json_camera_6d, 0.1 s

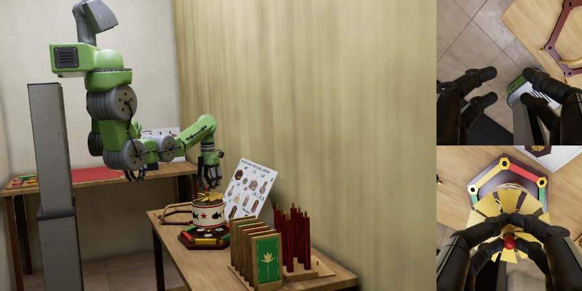R -34 170 1802, 6 99 14, 74 5 -67, 0, tips 18 -5 146, 18 6 146, -18 14 146, -18 -13 146. L -407 162 2165, 5 99 14, 89 2 -46, 30, tips 18 23 147, 18 -23 147, -18 -23 147, -18 23 147. Base. Camera 642, -6 -99 -14
{"right": {"position": [-0.034, 0.170, 1.802], "rotation": [0.667, -0.139, 0.732, 0.743, 0.051, -0.668], "gripper": 0.000, "thumb": [0.018, -0.005, 0.146], "index": [0.018, 0.006, 0.146], "middle": [-0.018, 0.014, 0.146], "ring": [-0.018, -0.013, 0.146]}, "left": {"position": [-0.407, 0.162, 2.165], "rotation": [0.456, -0.144, 0.878, 0.889, 0.016, -0.459], "gripper": 0.030, "thumb": [0.018, 0.023, 0.147], "index": [0.018, -0.023, 0.147], "middle": [-0.018, -0.023, 0.147], "ring": [-0.018, 0.023, 0.147]}, "base": [0.000, 0.000, 0.000]}

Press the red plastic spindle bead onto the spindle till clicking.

{"right": {"position": [-0.034, 0.172, 1.803], "rotation": [0.667, -0.140, 0.732, 0.743, 0.051, -0.668], "gripper": 0.000, "thumb": [0.018, 0.004, 0.143], "index": [0.018, -0.006, 0.140], "middle": [-0.018, 0.000, 0.141], "ring": [-0.018, -0.001, 0.141]}, "left": {"position": [-0.407, 0.162, 2.165], "rotation": [0.456, -0.145, 0.878, 0.889, 0.016, -0.459], "gripper": 0.030, "thumb": [0.018, 0.023, 0.147], "index": [0.018, -0.023, 0.146], "middle": [-0.018, -0.023, 0.146], "ring": [-0.018, 0.023, 0.146]}, "base": [0.000, 0.000, 0.000]}
